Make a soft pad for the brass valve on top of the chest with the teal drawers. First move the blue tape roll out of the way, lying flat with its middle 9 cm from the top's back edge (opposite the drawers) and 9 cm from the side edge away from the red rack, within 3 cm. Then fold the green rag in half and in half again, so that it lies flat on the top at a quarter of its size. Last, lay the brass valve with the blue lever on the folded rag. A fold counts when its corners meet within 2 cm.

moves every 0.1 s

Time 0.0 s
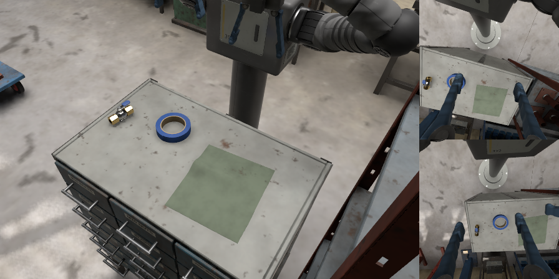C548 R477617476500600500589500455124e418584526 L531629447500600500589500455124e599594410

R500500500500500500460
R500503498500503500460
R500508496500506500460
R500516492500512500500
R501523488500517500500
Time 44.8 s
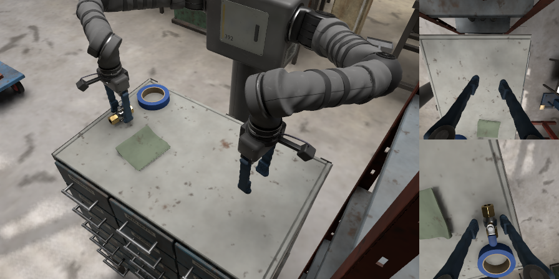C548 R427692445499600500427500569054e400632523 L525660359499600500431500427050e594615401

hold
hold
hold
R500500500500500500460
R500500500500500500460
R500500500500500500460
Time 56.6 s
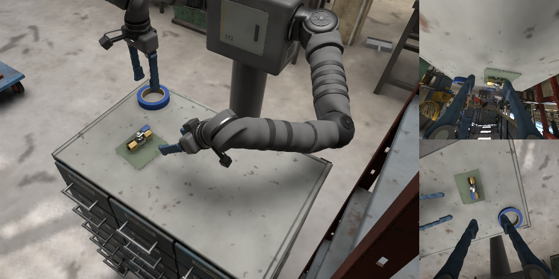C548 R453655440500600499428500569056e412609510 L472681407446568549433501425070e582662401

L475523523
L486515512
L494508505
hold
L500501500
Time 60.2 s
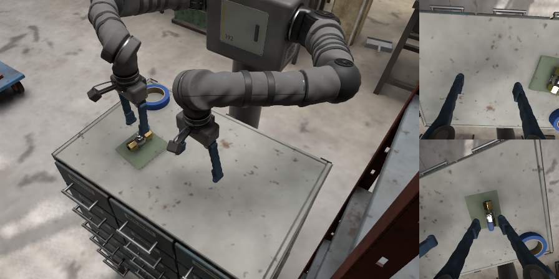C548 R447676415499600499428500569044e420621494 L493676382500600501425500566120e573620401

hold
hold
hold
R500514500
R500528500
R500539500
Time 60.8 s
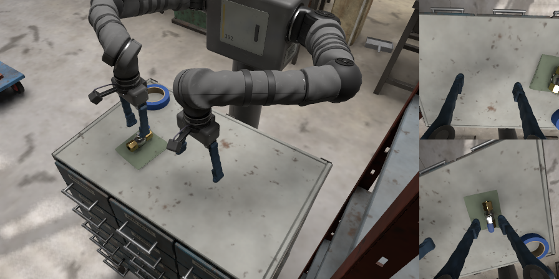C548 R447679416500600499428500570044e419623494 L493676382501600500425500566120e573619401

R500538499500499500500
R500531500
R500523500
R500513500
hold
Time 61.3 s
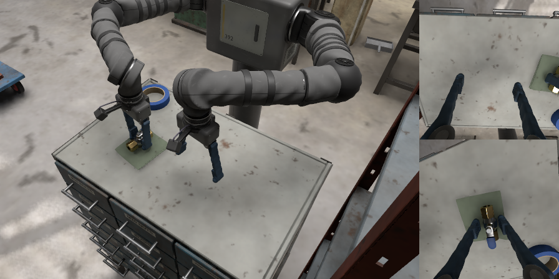C548 R447692415500600500427500569044e418631494 L493676382501600500425500566120e573619401

hold
hold
R500500500500500500460
R500500500500500500460
R500500500500500500460
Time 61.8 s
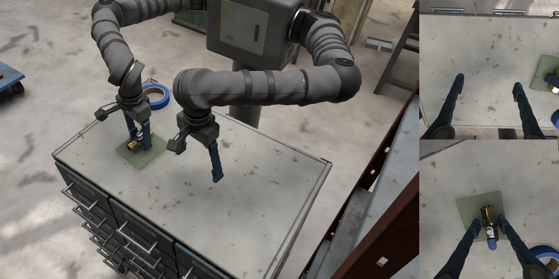C548 R447692415499600500428500569039e418631494 L493676382501600500425500566120e573619401

R500500500500500500461
hold
hold
R500498500
R500489500
R500477500
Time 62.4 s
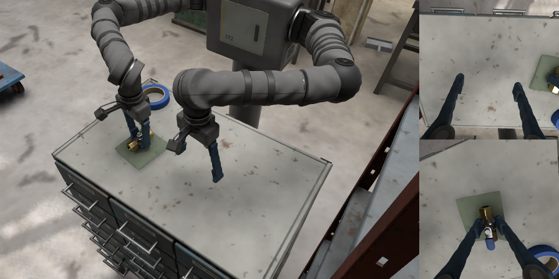C548 R447691415499600500427500569032e418631494 L493676382501600500425500566120e573619401

R500466500
R500463499
R500473499
hold
hold
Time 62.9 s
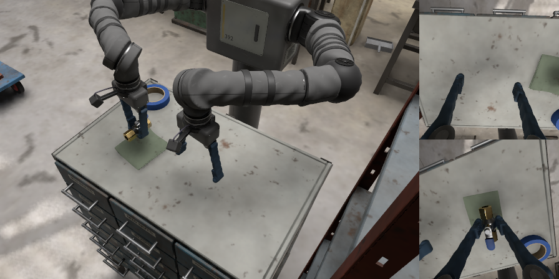C548 R447680415499600500428500569032e420623494 L493676382501600500425500566120e573619401

hold
R494499510
R487499520e483504518 L498500501
R477500534 L490502507
R471501542 L478504514e481506502
R466501547 L465507523
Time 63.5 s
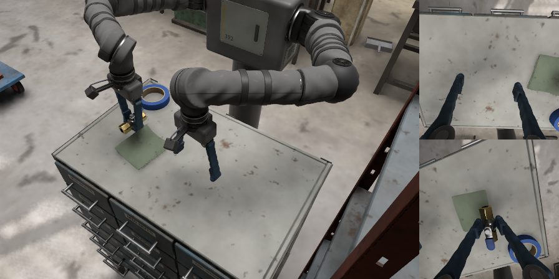C548 R441680424499600499427500569032e412624503 L490677384501600500425500566120e571620401

R465501549 L455508529
R466500548 L449509534
R470500544 L446509535
R476500535 L446510536
R483501525 L446511535
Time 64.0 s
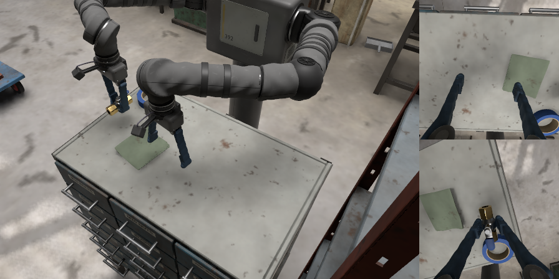C548 R428680443499600499427500569032e401625523 L471680396501600500425501566120e551622406

R490500514 L448510534
L452509531
R499499502 L462507525
L473506518
L485503510
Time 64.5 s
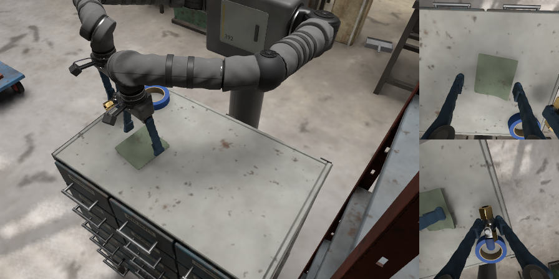C548 R425681448499600500427500569032e399625527 L450684410501600500425501566120e533624416

hold
hold
L500500500
hold
L501502501
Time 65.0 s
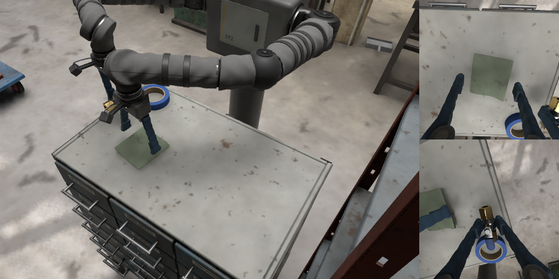C548 R425681448499600500427500569032e399625527 L448684411501600500425500566120e531625417

L502510502
L504519504
L504525504
L503525503
L501521502
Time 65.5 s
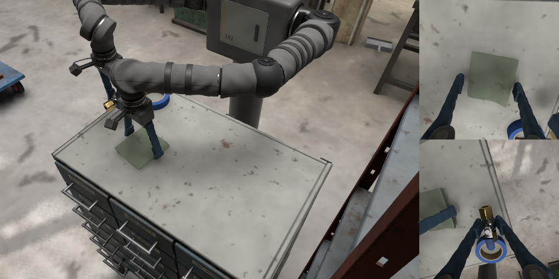C548 R425681448499600500428500569032e399625527 L450692412501600500425500566120e533629415

L500515501e500513498
hold
L500503500
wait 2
L500500500500500500493
hold
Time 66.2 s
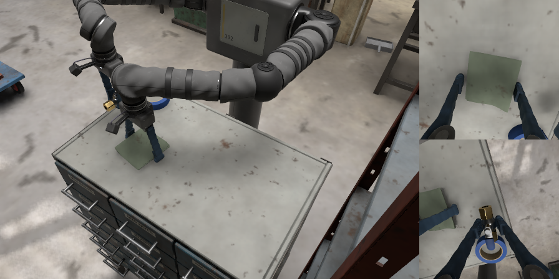C548 R425681448499600500428500569032e399625527 L450695413501600500425500566120e533632415

L501501500
hold
L501501500500500500492
hold
hold
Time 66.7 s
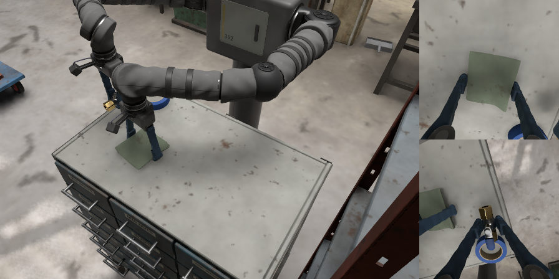C548 R425681448499600500428500569032e399625527 L450695413500600500425500566106e533632415

L501501500500500499492
hold
L501501500
hold
L501501500500500500494
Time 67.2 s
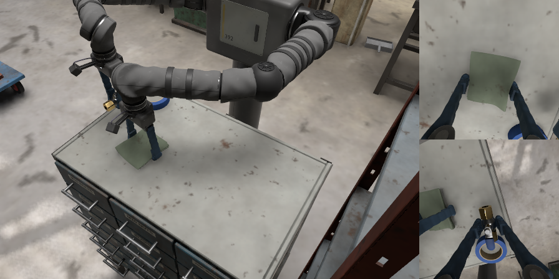C548 R425681448499600500428500569032e399625527 L450695413500600501425500566095e533632415

hold
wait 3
L500501500
L500501500500500499494
hold
hold
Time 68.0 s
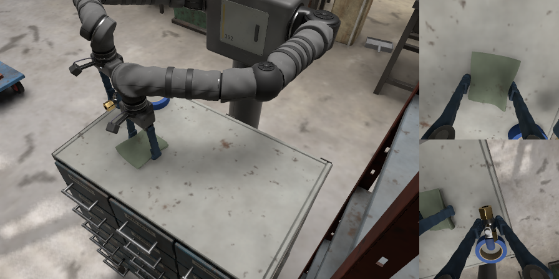C548 R425681448499600500428500569032e399625527 L450695413501600501425500566092e533632415

L500501500500500500500
hold
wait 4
L501500500
hold
hold
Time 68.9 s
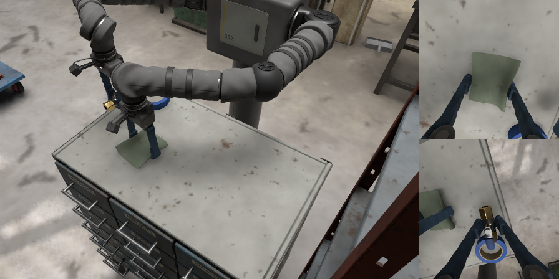C548 R425681448499600500428500569032e399625527 L450695413500600501425500566087e533632415

hold
hold
L500500500500500500496
hold
hold
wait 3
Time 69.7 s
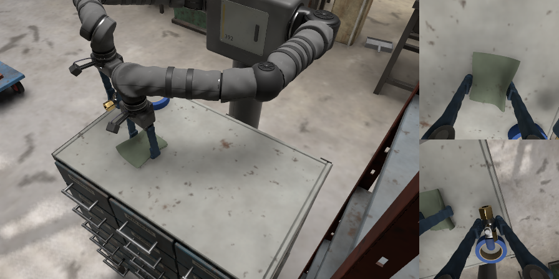C548 R425681448499600500428500569032e399625527 L450695413500600501425500566083e533632415

L500500500500500500496
hold
hold
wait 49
L499500500500500500509
L499500501500500500518
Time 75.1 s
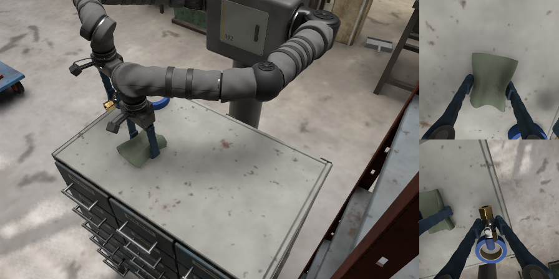C548 R425681448499600500428500569032e399625527 L450695413500600501425500566079e533632415

L497500503
L496501504500500500527
L495501505
L495501505500500500508
L494501505
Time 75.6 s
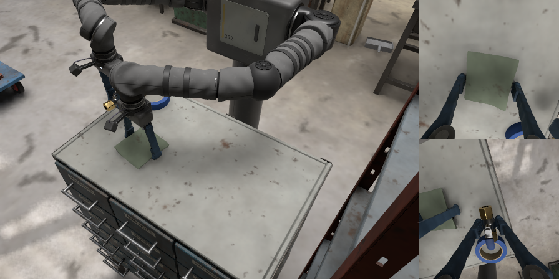C548 R425681448499600500428500569032e399625527 L448695414500600501425500566114e532632416

L494501505500500500506
L495501504
L496501504
L496501503
L496501503
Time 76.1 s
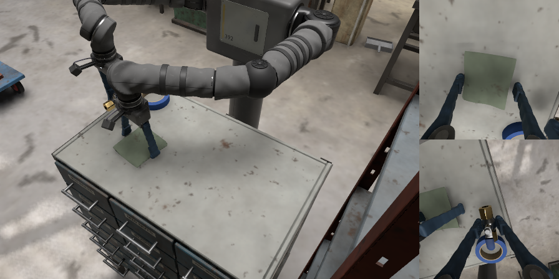C548 R425681448499600500427500569032e399625527 L446695416501600501425500566120e529632418

L497501502
hold
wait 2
L502494499
L505486498
L511474499
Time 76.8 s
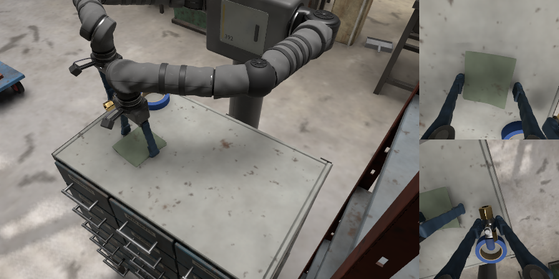C548 R425681448500600500428500569032e399625527 L446694416500600501425500566120e529631418

L519467502
L535473509
L551484514
L561495518
L564497520
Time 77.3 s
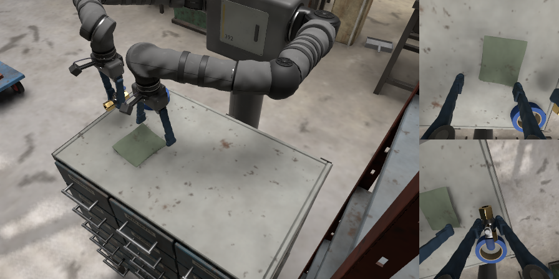C548 R425681448500600500428500569032e399625527 L462684420500600500425500566120e544626409

L562498520e551505478
L559498518
L548500514
L535500510
L520501506
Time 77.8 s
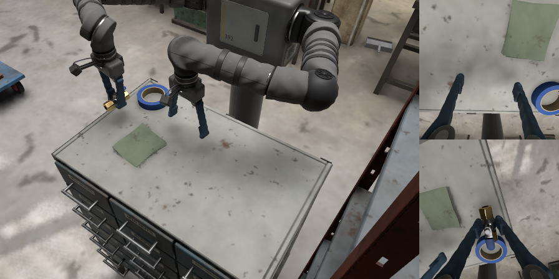C548 R425681448500600500427500569032e399625527 L483684426499600500425500566120e564627401

hold
hold
hold
hold
R507500489
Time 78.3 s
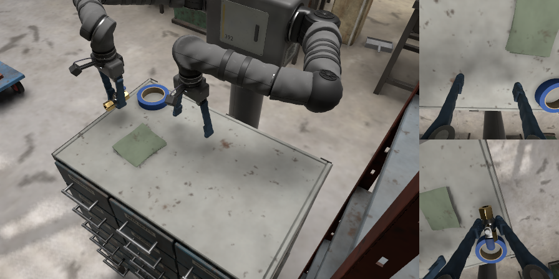C548 R425681448499600500428500569032e399625527 L487684427500600501425500566120e565628401

R515500476500499500500
R525499460500498500500 L500500500
R531499451500497501500
R535499446
R536502445499497500500
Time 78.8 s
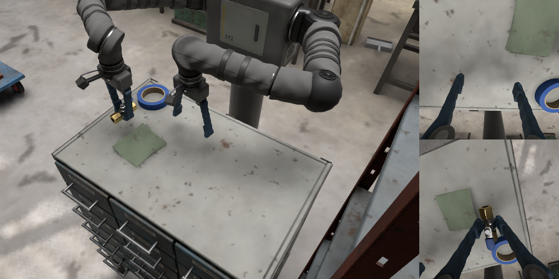C548 R435681432499600501426499567032e407624510 L486684427501600501425500566120e565627401

R531511451
R524521462499498500500
R514526477
R506524490
R501519497
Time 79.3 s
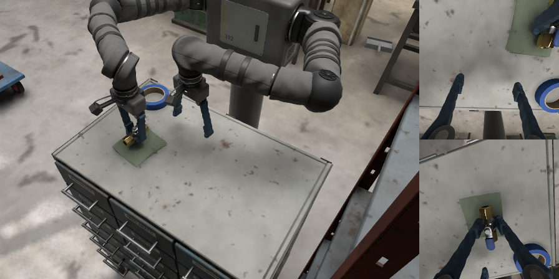C548 R444687417499600500424499565032e417628496 L487684427501600501425500566120e565627401

R500515500
R500509500
hold
R500501500
hold
hold
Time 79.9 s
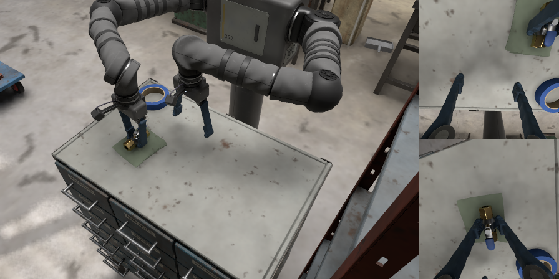C548 R444692417499600500424500565032e417631496 L487684427500600501425500566120e565627401

R500501500500500500517
hold
hold
hold
hold
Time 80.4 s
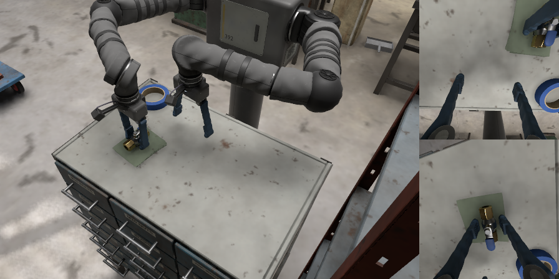C548 R444692417499600500424500565049e417631496 L487684427500600501425500566120e565627401

hold
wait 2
R500486500 L504494498
R500471501 L509487496
R499451504 L515477493
R496442510 L519472491
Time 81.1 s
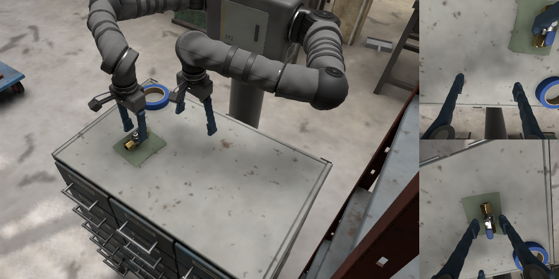C548 R444682418499600499424500565049e417626496 L490679426500600501425500566120e568625400

R488443523e490468521 L522467488
R481450537 L524465487
R475458547 L522466488
R475464549 L518470490
R479471541 L514477492
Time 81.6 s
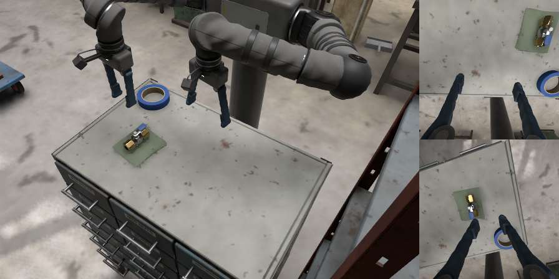C548 R436662434499600499424500565049e410614510 L499665421500600501425499566120e578617401

R485480531 L510484494
R491489518 L506491496
hold
hold
R500500500
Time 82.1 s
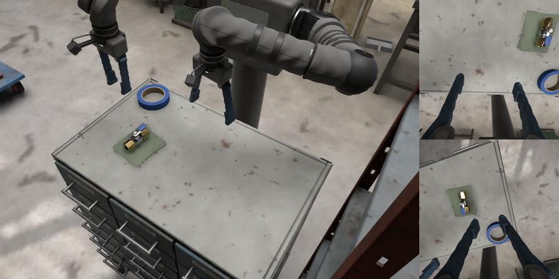C548 R432658440499600499424500565049e407611518 L501662420500600501425500566120e580614401

hold
hold
hold
hold
hold
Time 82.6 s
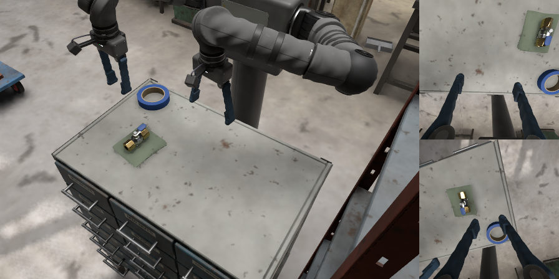C548 R432658440499600500424500565049e407611517 L501662420500600501425500566120e580614401

hold
hold
hold
hold
hold
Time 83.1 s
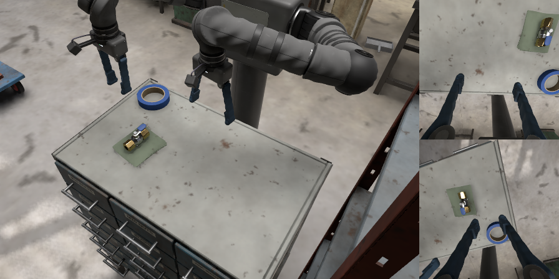C548 R432658440499600500424500565049e407611517 L501662420500600501425500566120e580614401

done
